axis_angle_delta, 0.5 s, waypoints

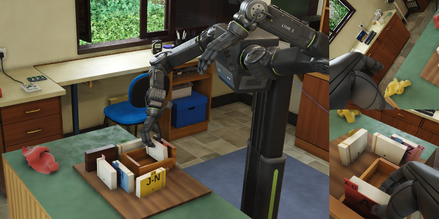R 424 52 985, -30 33 -90, 88 47 -12, 19, tips 12 21 104, 17 53 105, 3 52 105, -10 51 102, -25 50 91. L 341 456 1429, 0 0 -100, -100 0 0, 81, tips 13 10 103, 18 -89 104, 3 -90 105, -11 -90 102, -24 -88 86. Base. Camera 823 1683 1835, -24 -89 -38, -97 25 3

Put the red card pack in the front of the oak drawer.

right position: 0.2 0.0 -1.6; rotation: -0.31 0.95 -0.06 5.7; gripper: 0.4; thumb: -0.1 1.9 -0.6; index: 0.0 -1.1 -0.4; middle: 0.0 -0.4 -0.2; ring: 0.0 -0.3 -0.1; little: 0.1 -0.1 0.0
left position: 0.0 0.0 -0.1; rotation: -0.72 0.68 0.11 0.1
base: 0.0 0.0 0.0
